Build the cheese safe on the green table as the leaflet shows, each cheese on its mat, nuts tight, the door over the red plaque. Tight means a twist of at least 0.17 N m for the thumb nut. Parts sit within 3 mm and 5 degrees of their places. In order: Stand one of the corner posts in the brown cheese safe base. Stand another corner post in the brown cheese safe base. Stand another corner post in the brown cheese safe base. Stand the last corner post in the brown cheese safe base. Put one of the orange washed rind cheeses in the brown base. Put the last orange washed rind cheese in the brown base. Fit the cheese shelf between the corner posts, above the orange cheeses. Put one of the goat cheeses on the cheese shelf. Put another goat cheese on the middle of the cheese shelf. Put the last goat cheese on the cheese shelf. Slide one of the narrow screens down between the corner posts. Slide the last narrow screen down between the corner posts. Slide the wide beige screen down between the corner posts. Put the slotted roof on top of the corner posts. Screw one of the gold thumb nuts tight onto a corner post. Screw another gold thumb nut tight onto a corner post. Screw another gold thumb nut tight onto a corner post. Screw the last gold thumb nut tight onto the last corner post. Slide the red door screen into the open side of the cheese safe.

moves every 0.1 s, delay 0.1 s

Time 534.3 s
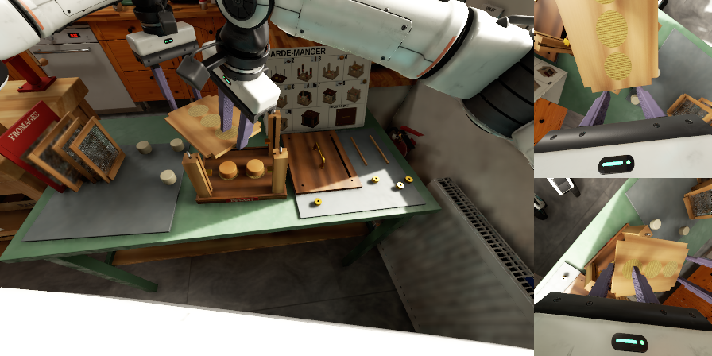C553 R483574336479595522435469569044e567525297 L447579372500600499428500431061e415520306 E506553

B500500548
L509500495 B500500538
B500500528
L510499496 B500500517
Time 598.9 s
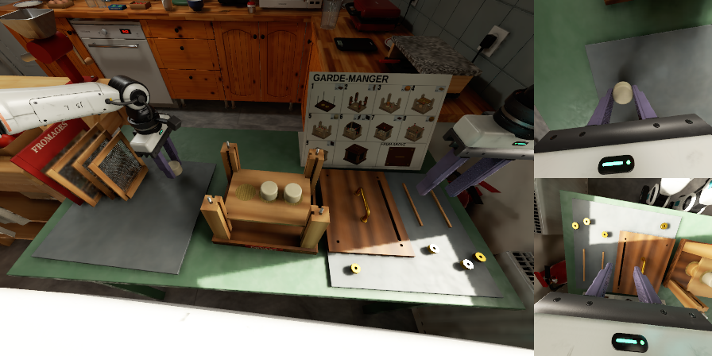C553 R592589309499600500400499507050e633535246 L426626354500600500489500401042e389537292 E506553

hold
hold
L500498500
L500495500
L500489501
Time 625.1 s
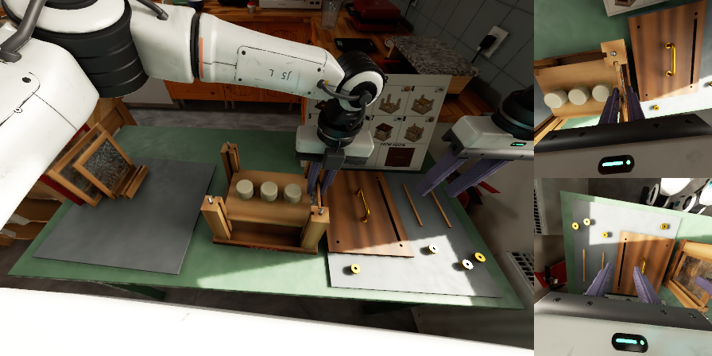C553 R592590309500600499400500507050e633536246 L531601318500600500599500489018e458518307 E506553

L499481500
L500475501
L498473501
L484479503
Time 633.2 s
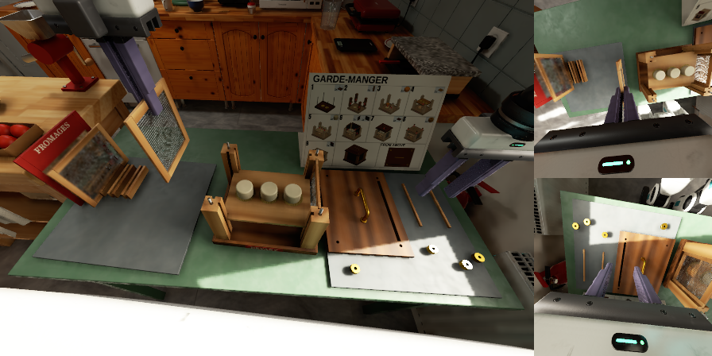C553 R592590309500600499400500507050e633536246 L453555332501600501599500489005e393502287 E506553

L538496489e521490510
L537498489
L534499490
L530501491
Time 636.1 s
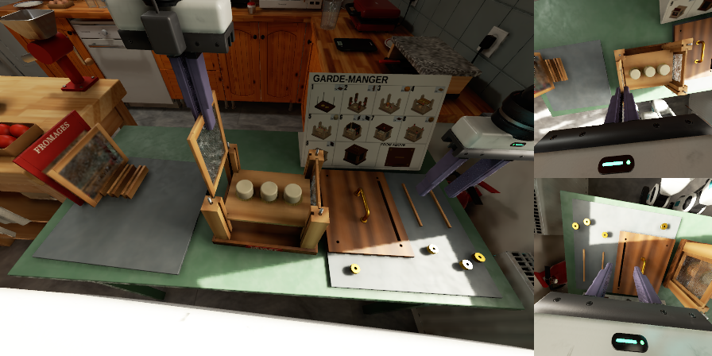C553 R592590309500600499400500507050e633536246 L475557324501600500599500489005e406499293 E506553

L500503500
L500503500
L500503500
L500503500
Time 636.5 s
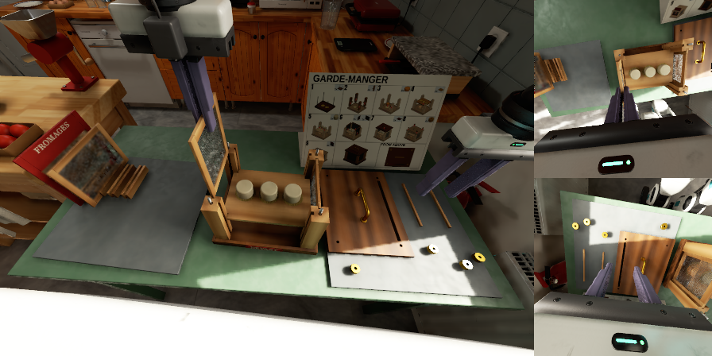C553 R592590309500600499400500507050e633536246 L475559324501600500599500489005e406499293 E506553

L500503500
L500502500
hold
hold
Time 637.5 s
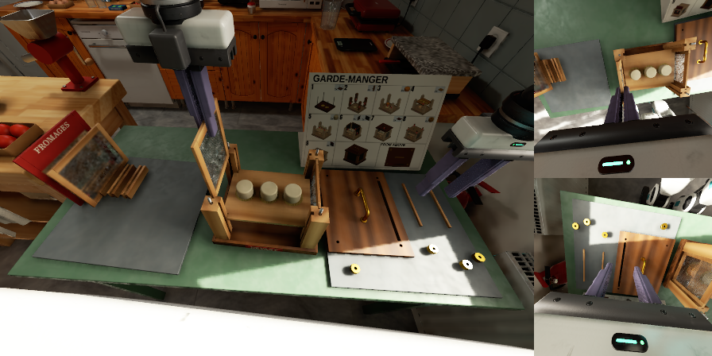C553 R592590309500600499400500507050e633536246 L475562324500600500599500489005e406500294 E506553

L500514500
L500515500
L500515500
L500515500
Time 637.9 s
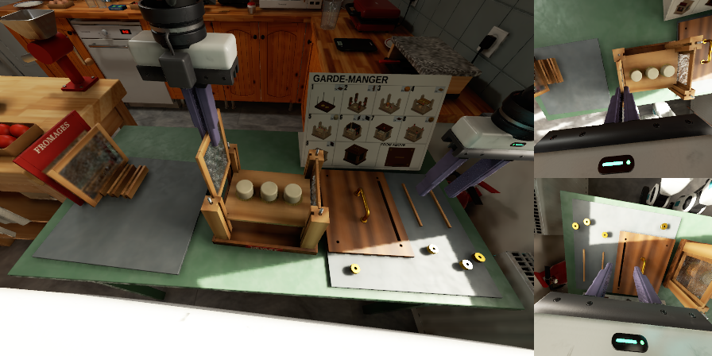C553 R592590309500600499400500507050e633536246 L475569325500600500599500489005e405503295 E506553

L500515500e500502502
L500516501
L500516501
L500516500
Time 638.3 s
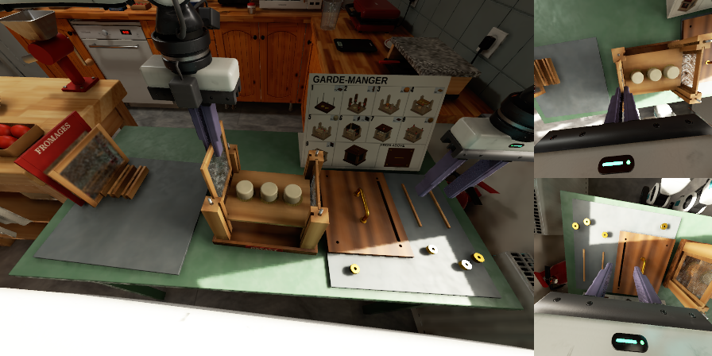C553 R592591309500600499400500507050e633536246 L475577325500600500599500489005e405506296 E506553

L500516500
L500515500
L500515500
L500515500
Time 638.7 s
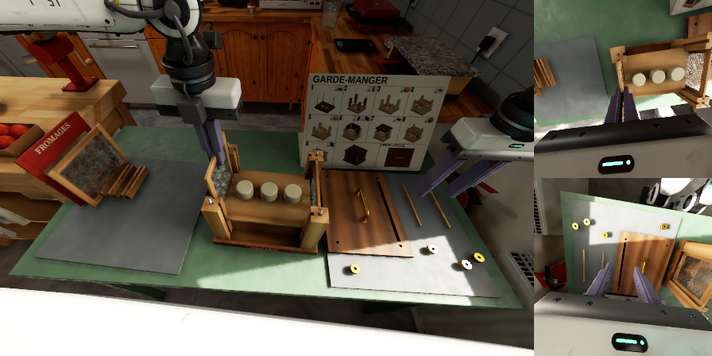C553 R592591309500600499400500507050e633536246 L475584325500600500599500489005e404509297 E506553

L500515500
L500515501
L500515501
L500515500
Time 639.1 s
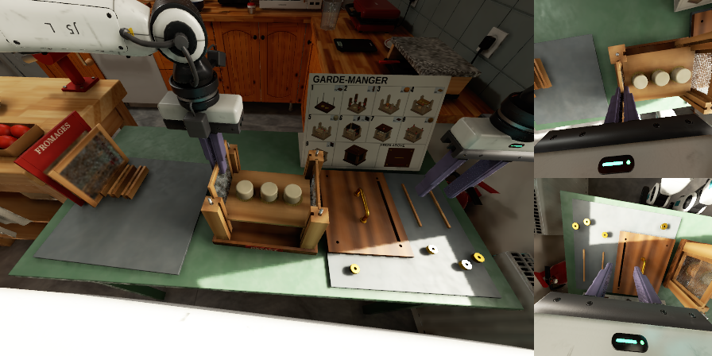C553 R592590309500600499400500507050e633536246 L475590325500600500599500489005e405512299 E506553

L500515500
L501514501
L501512501
L500509500500500500500
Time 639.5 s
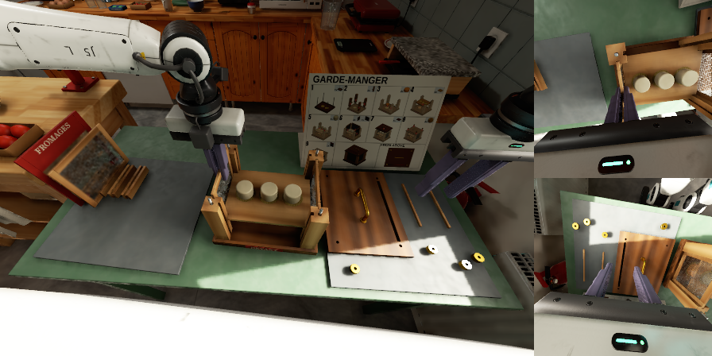C553 R592590309500600499400500507050e633536246 L475597325500600500599500489005e405514300 E506553

L500507500
L499506500
L499504500
L500503499
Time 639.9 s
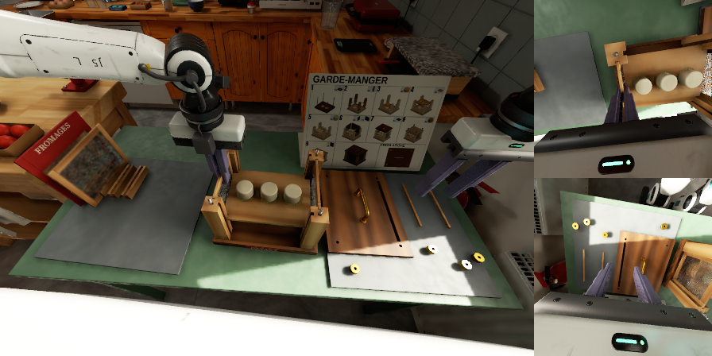C553 R592590309500600499400500507050e633536246 L475599325500600500599500489005e405516300 E506553

L500503499
hold
L500501500
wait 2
L500501500500500500514
L500501500500500500513
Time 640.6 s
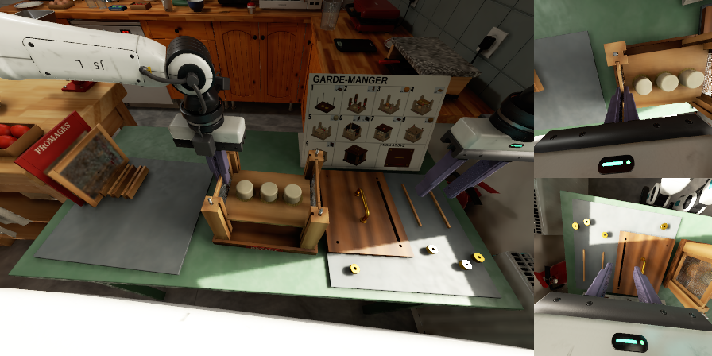C553 R592591309500600499400500507050e633536246 L475600325500600500599500489005e405516300 E506553

hold
hold
hold
hold
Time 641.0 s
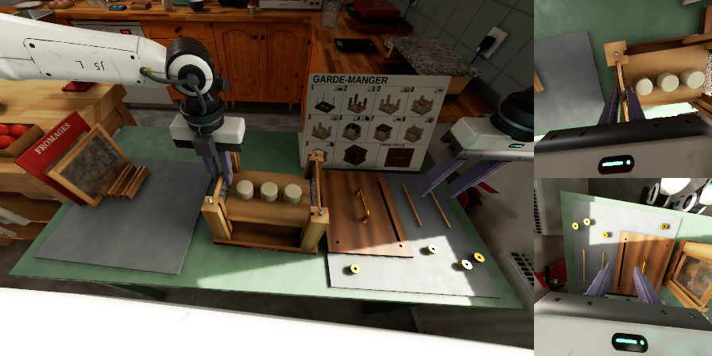C553 R592590309500600499400500507050e633536246 L475600325500600500599500489019e405516300 E506553

hold
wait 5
L500497500
L500493500
L500487499e501491497
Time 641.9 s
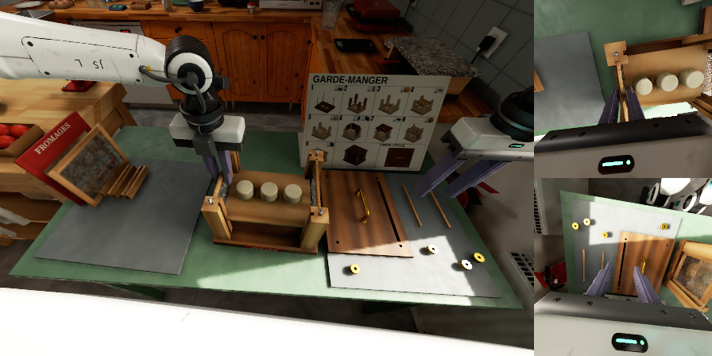C553 R592590309500600499400500507050e633536246 L475598325500600500599499489018e405515300 E506553

L499482499
L495478500
L488477503500500500504
L475485506
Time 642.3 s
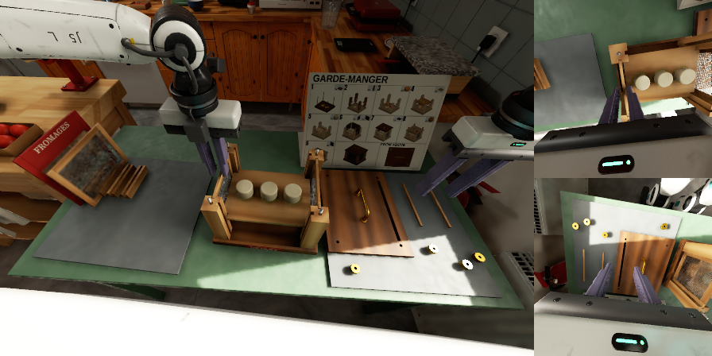C553 R592590309499600499400500507050e633536246 L472589325500600500599500489018e402511297 E506553

L463494510
L456500511
L454501512
L454501513e476506480
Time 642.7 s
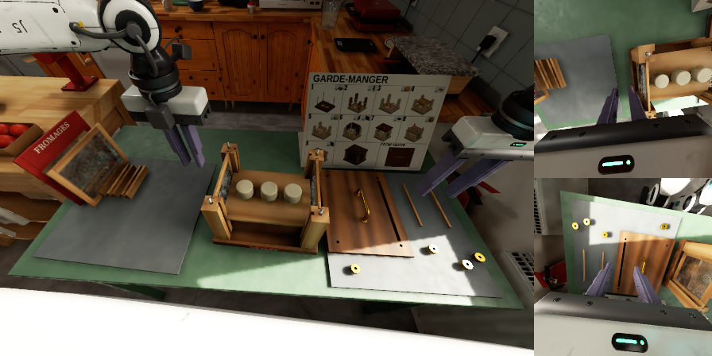C553 R592590309499600499400500507050e633536246 L454587330501600500599499489022e390514289 E506553

L453501513e478505481
L454500512
R500500500 L455501511500500501504
L456501511
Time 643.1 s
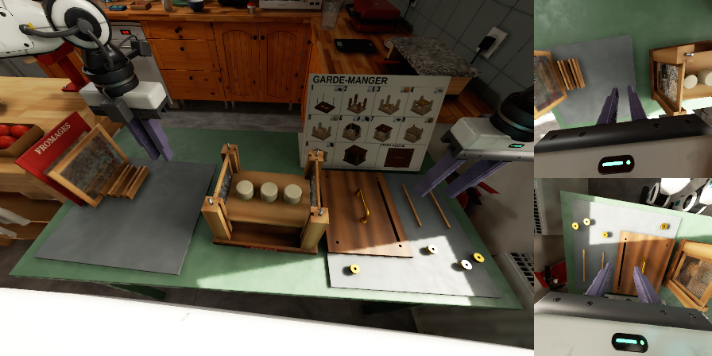C553 R592591309500600499400500507050e633536246 L434588335501600500599499489022e381518281 E506553

L455500511
L454500511
L454500511
L454500512
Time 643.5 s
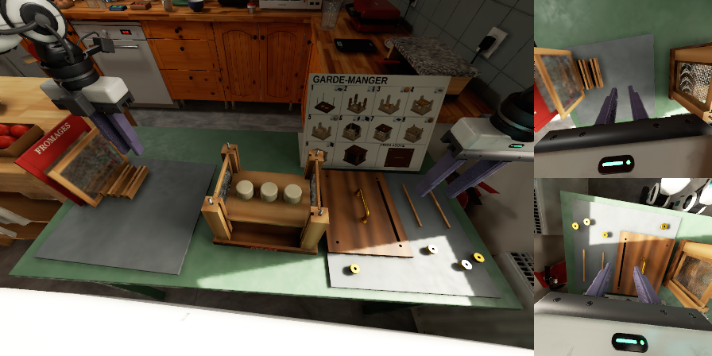C553 R592591309500600499400500507050e633536246 L414588340501600499599499489026e376521275 E506553

L453501512
L453500511501500500500e496501493
L454499511501500500504
L455499511
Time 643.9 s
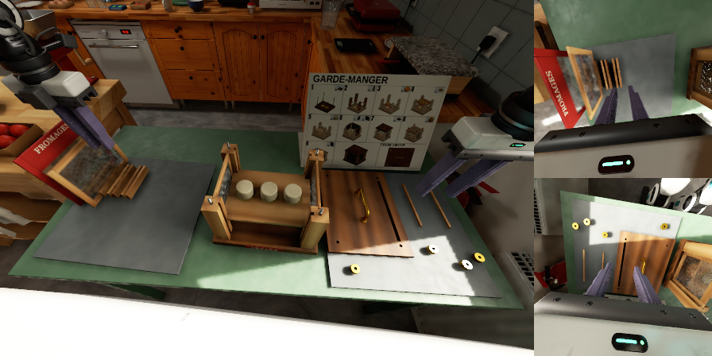C553 R592590309500600499400500507050e633536246 L393587346501600500599499489026e374522272 E506553

L455501511
L458502511
L464504509
L475511506
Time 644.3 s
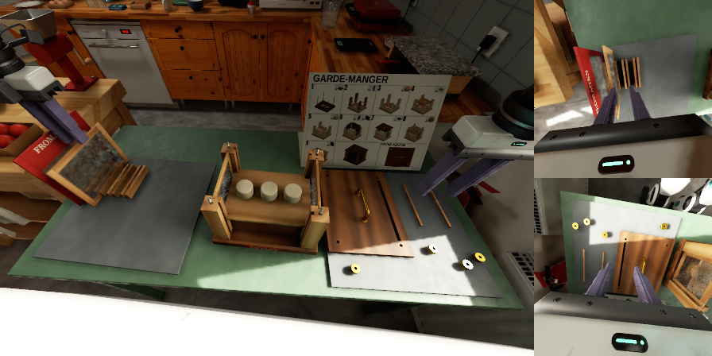C553 R592590309500600499400500507050e633536246 L375588350501600500599498489030e375523275 E506553

L486518504
L494520502
L499518500
L501516499500500500503
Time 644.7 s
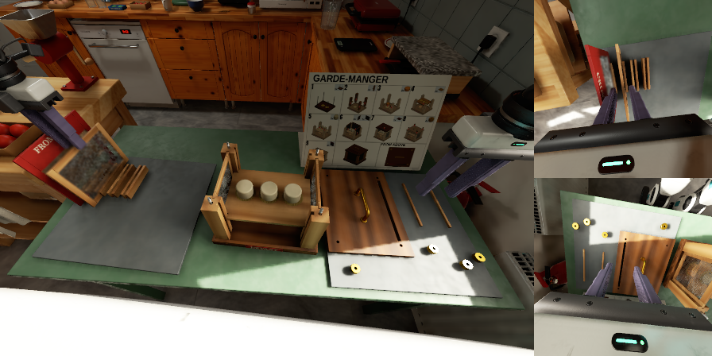C553 R592590309500600499400500507050e633536246 L371596351501600500599499489030e375525276 E506553

L501516500
L501517501
L500516501501500500495
L500512500
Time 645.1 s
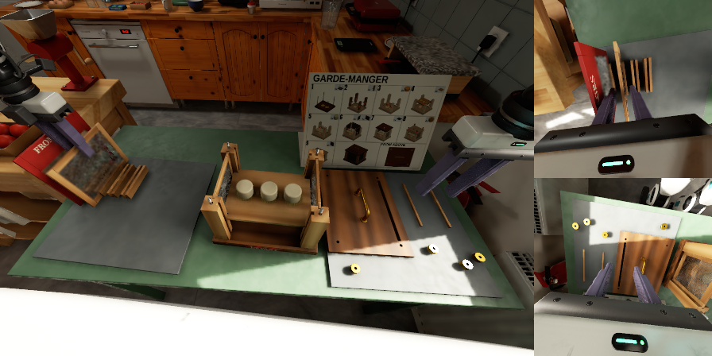C553 R592590309500600499400500507050e633536246 L372604351501600500599499489033e375528276 E506553

L500508500500500500500
L500504500
hold
hold
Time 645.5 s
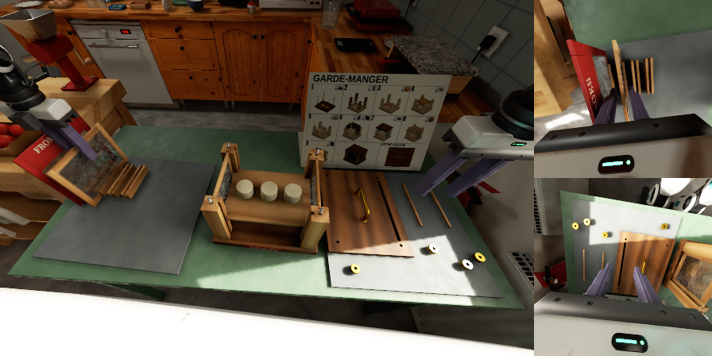C553 R592590309500600499400500507050e633536246 L372606351501600500599499489028e375528276 E506553

L500500500500500500472
hold
hold
hold
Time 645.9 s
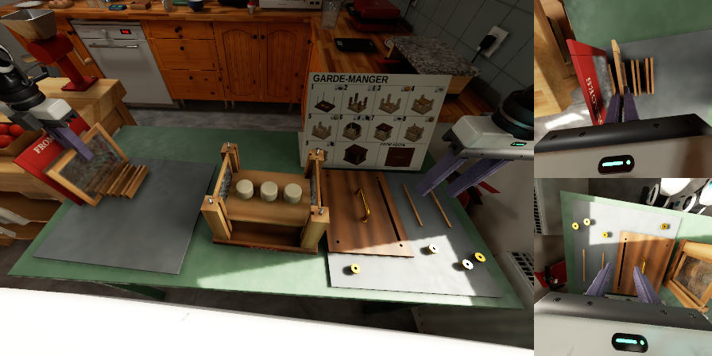C553 R592590309500600499400500507050e633536247 L372606351501600500599499489005e375528276 E506553

L500500500
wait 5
L500498500e501495500
L500496500
L500492501
L500491500
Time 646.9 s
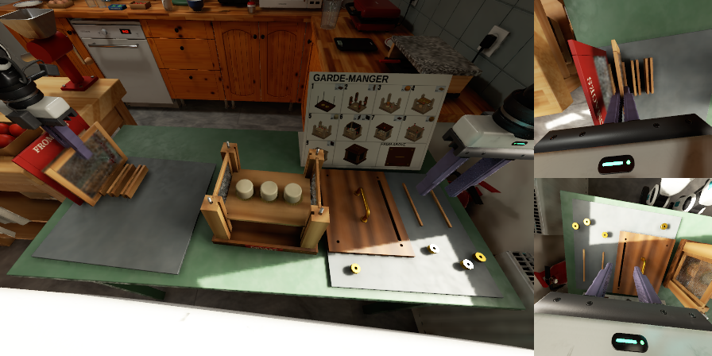C553 R592589309500600499400500507050e633535246 L372604351501600500599499489005e376527276 E506553

L500490500
L500490500
L500490500
L500489500
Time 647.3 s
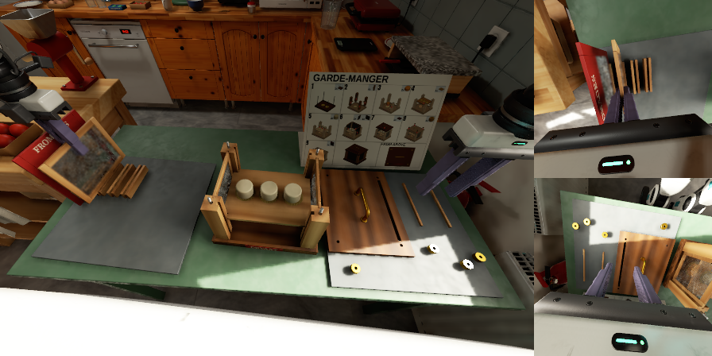C553 R592589309500600499400500507050e633535247 L372599351501600500599499489005e376525276 E506553

L500486500
L501483500
L505478500
L509474500
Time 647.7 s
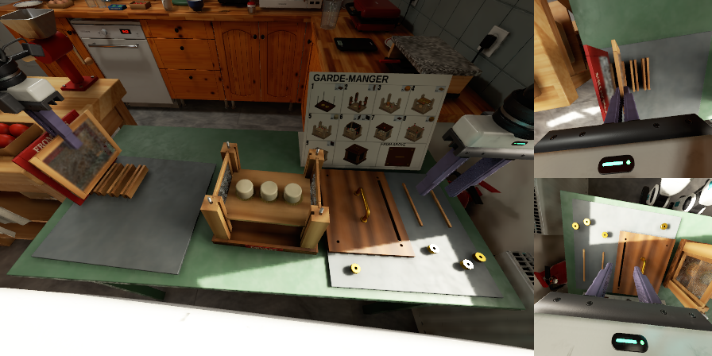C553 R592589309500600499400500507050e633535246 L372592351501600500599499489005e376523275 E506553

L516474500
L523477500
L528480500
L531482499
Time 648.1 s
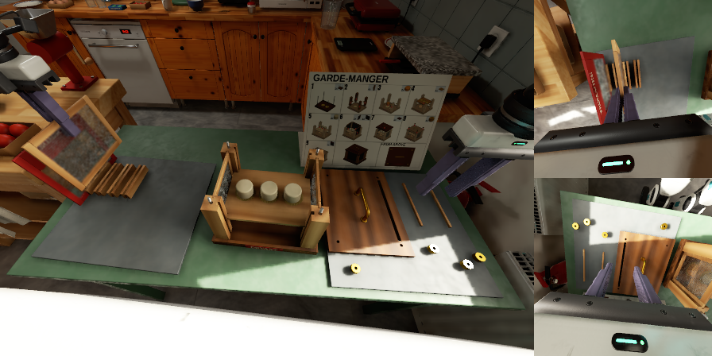C553 R592589309500600499400500507050e633535247 L382582351501600500599499489005e376520276 E506553

L531482499
L531481499500501500500
L532482499500504500500
L532483499500507500500
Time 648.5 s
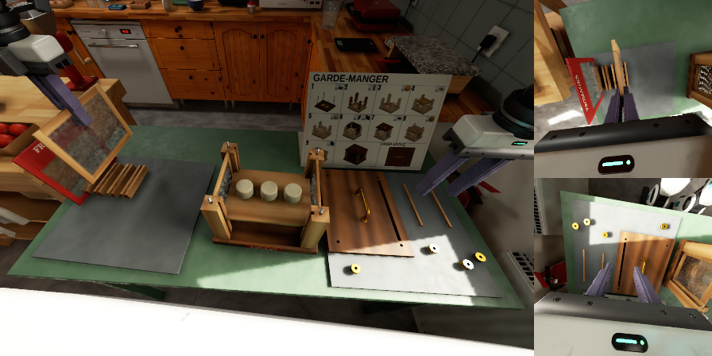C553 R592589309500600499400500507050e633535247 L396574350500600500599500486005e378517277 E506553

L530485499499511499500e507489506
L527486499499514499500
L523489499500516500500
L519492499500517500500
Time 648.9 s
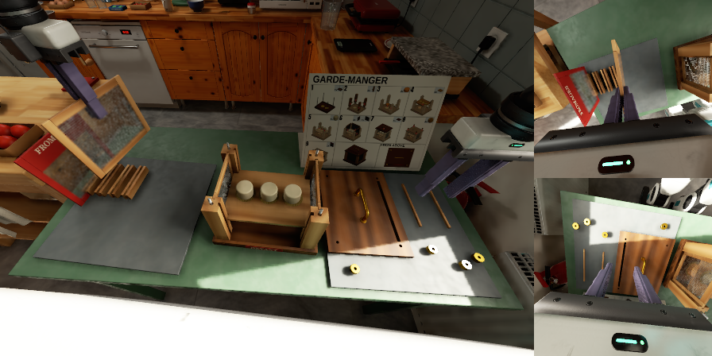C553 R592590309500600499400500507050e633536246 L408568350500600500594500467005e381514280 E506553

L517493500500518500500
L517494500500518500500
L517493499500517500500
L517493499500517500500
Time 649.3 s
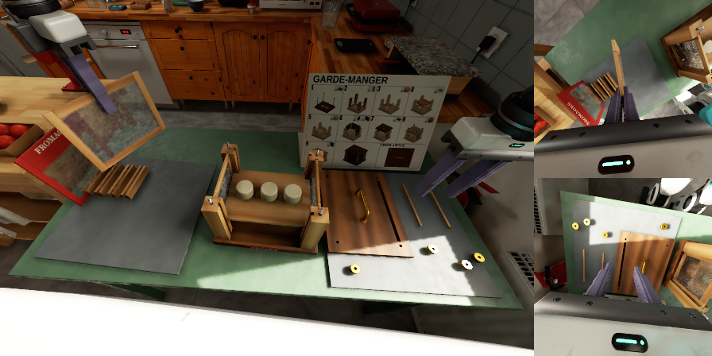C553 R592590309500600499400500507050e633536246 L415565349500600500582500443005e384512282 E506553

L518493499500517500500
L518493499500517500500
L517493500500517500500
L516493500500517500500
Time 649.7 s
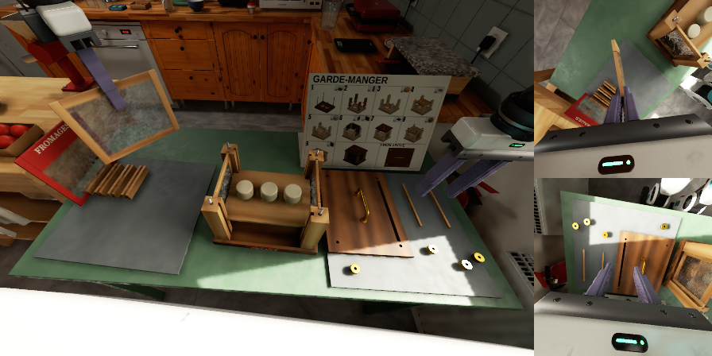C553 R592590309500600499400500507050e633536246 L423562349500600500564500423005e387511285 E506553

L517493500500517500500
L517494499500518500500e508493505
L517494499500517500500
L517493500500517500500
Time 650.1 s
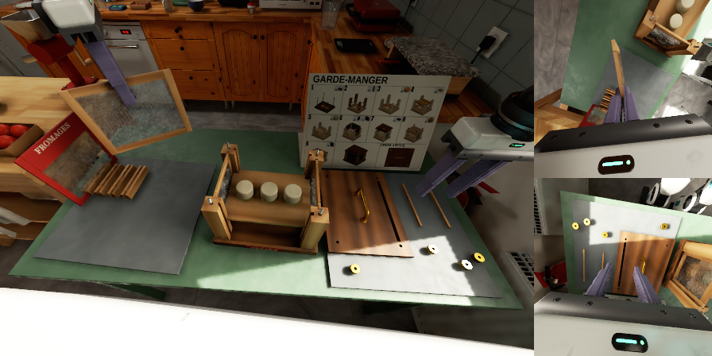C553 R592590309500600499400500507050e633536246 L430560348499600500541500409005e390508287 E506553

L517492500500517500500
L518492500500517500500
L519493500500517500500
L520494499500517500500
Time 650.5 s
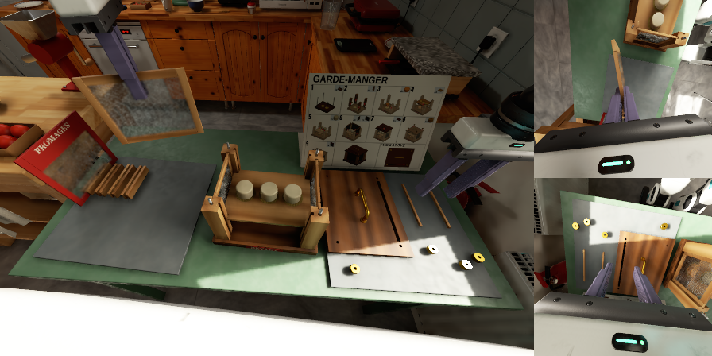C553 R592590309500600499400500507050e633536246 L438556348499600500516500401005e394507290 E506553

L525494498500517500500
L530494498500516500500
L533496498500512500500
L535497498500507500500
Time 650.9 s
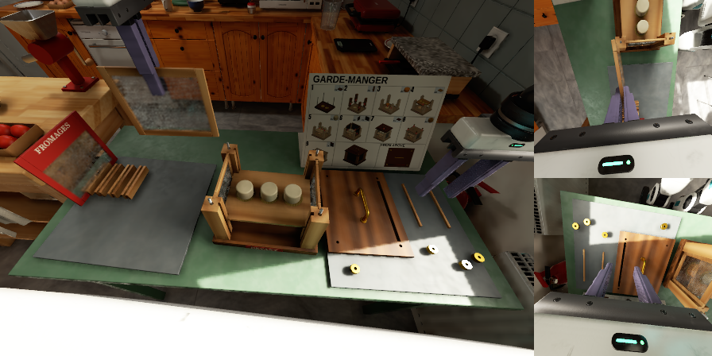C553 R592590309500600499400500507050e633536246 L451554347499600500493500400005e401505294 E506553

L535499497500504500500e521492508
L536499496
L536499495
L536500495500500499500
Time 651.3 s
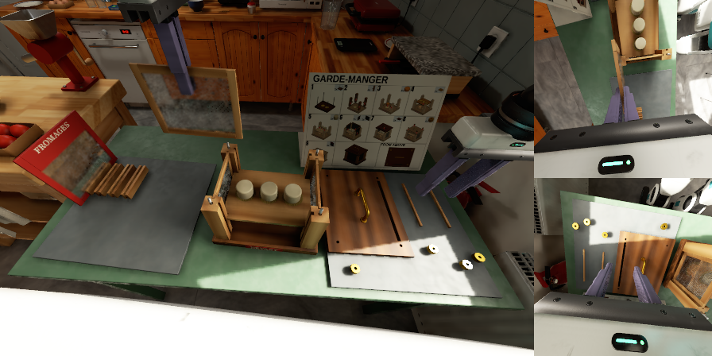C553 R592590309500600499400500507050e633536246 L466553345499600500489500401005e411502298 E506553

L535501495
L535501496
L535500497
L536499497
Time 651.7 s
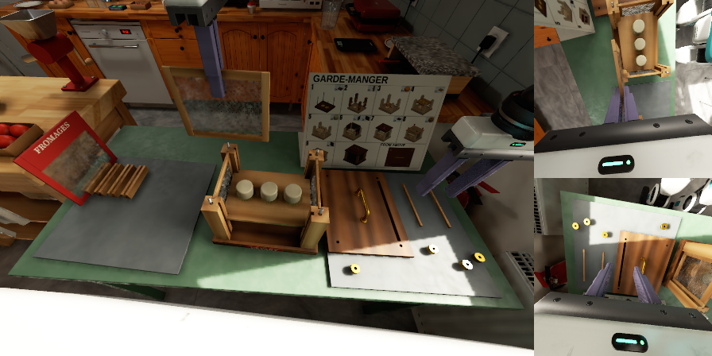C553 R592590309500600499400500507050e633536246 L482554343499600500489500401005e422501301 E506553

L536499497
L535499496
L533500497
L529500498
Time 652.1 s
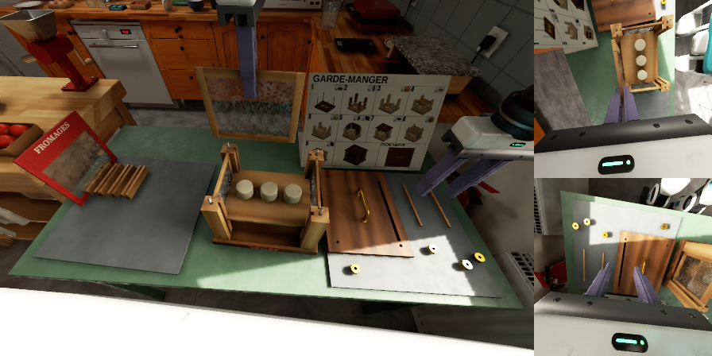C553 R592590309500600499400500507050e633536247 L497553342499600500489500401005e435500303 E506553

L523503498
L517507498
L509511499e505501500
L502512499
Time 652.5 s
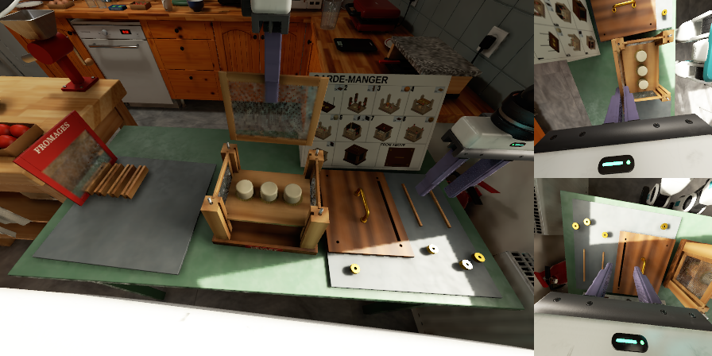C553 R592590309500600499400500507050e633536246 L505556341499600500489500401005e441501303 E506553

L500508500
L499505500
hold
L500501500
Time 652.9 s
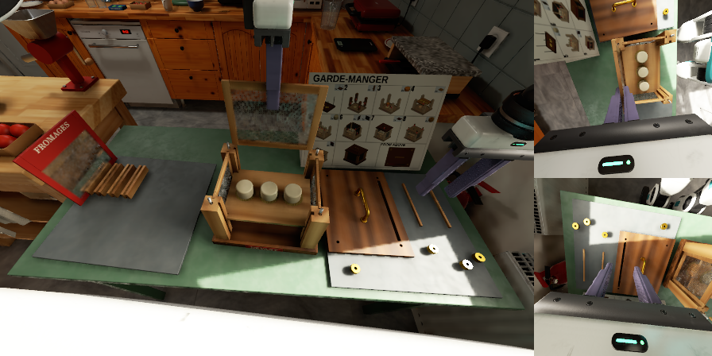C553 R592590309500600499400500507050e633536246 L505559341500600500489500401005e440501304 E506553

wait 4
L500501500
L500503500
L500504500
L500503500
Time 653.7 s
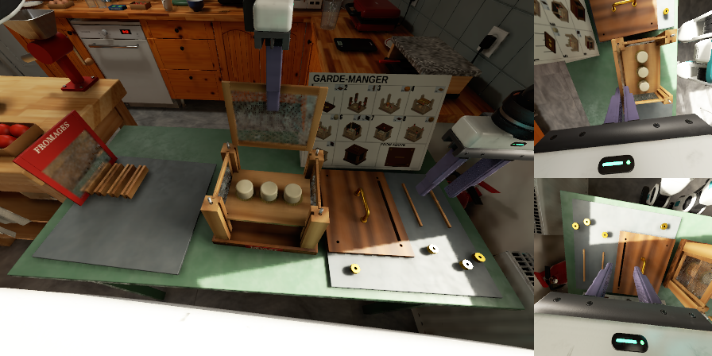C553 R592590309500600499400500507050e633536246 L505560341500600500489500401005e440502304 E506553

L500503499500501500500
L500503499
L500502500
hold
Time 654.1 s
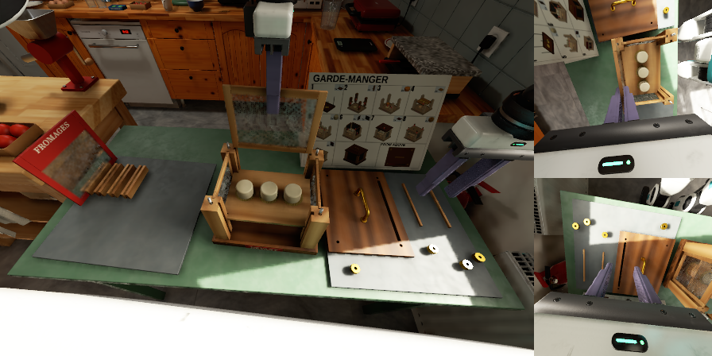C553 R592590309500600499400500507050e633536246 L505561341500600500488500401005e440503304 E506553

hold
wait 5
L500501499
hold
L500502500
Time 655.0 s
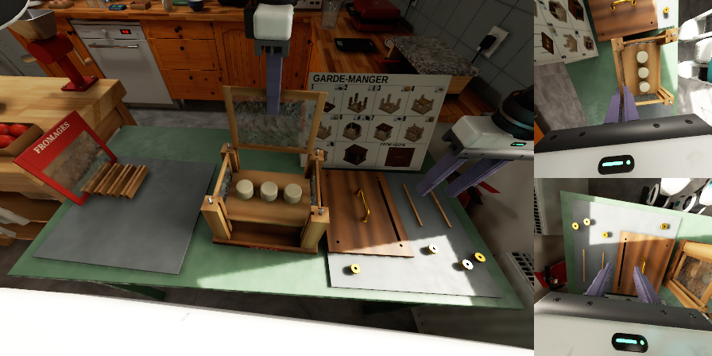C553 R592590309500600499400500507050e633536246 L505562340499600500488500401005e439503304 E506553

L499502500
L499503500
L500503500
L500503500
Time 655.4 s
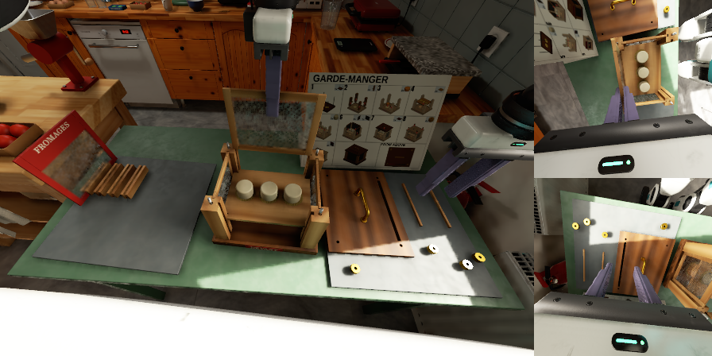C553 R592590309500600499400500507050e633536246 L505563340500600500489500401005e439503304 E506553

L500503500
hold
L500501501
hold
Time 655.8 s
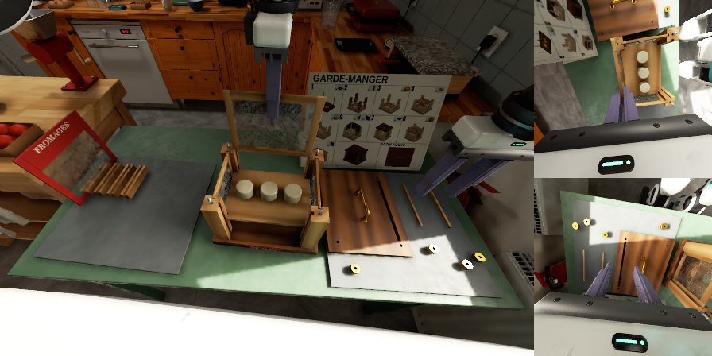C553 R592590309500600499400500507050e633536246 L505564341500600500489500401005e439504305 E506553

hold
hold
L500501499
L500503499
L500506500
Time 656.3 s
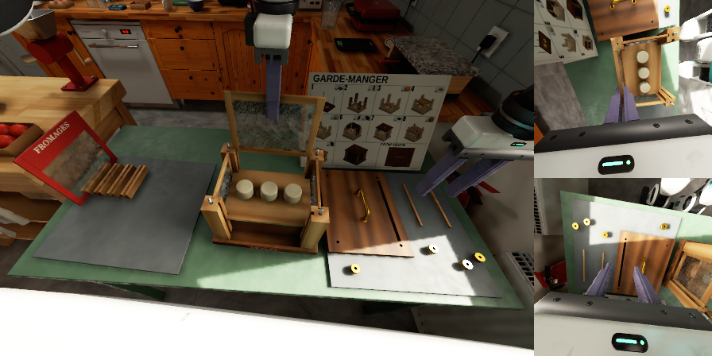C553 R592590309500600499400500507050e633536246 L505564340500600500488500401005e439504305 E506553

L500509500
L500512500
L500514501
L500515501
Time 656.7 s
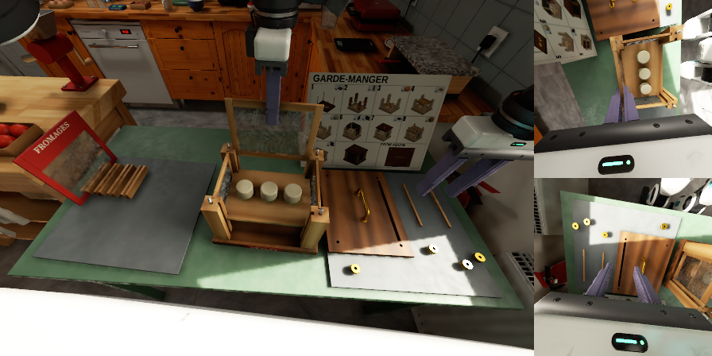C553 R592590309500600499400500507050e633536246 L505569341499600500488500401005e438506306 E506553

L500515500
L500516500
L501516500499500500500
L501516500
